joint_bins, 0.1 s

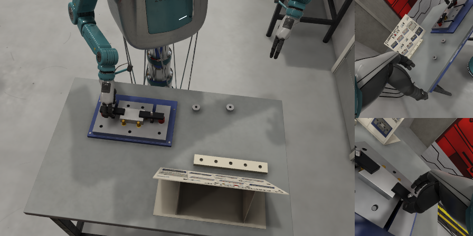R joints -33 12 4 128 -11 -66 42, 261 -336 96, 0 0 -100, 84 -55 0, 51, tips 15 14 124, 21 80 126, 4 80 125. L joints 19 86 -35 111 102 -43 -39, 374 369 259, 1 1 -100, -63 77 0, 83, tips 15 2 125, 21 -95 126, 4 -96 125. Torso joints 517. Base. Camera 1033 -456 1180, -47 27 -84, 44 90 4

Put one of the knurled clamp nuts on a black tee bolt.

128 130 129 136 131 120 125 140 128 128 128 128 128 128 128 129 128 128 128 128 128 128 128 128 219 128 128 128 128 128 128 128 128 128 128 128 128 128
